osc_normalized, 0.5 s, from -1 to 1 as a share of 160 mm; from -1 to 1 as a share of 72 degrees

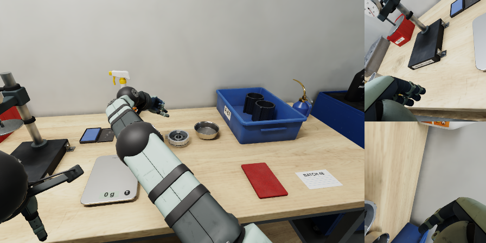R 573 -571 155, -52 -60 -61, 77 -64 -4, 15, tips 13 20 105, 12 59 106, 6 36 62, -8 34 56. L 466 -68 171, 0 0 -100, -100 0 0, 81, tips 13 10 103, 18 -89 104, 3 -89 105, -11 -90 102. Camera 110 -74 512, 52 -69 -51, -80 -61 0

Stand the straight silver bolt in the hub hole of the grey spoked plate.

done
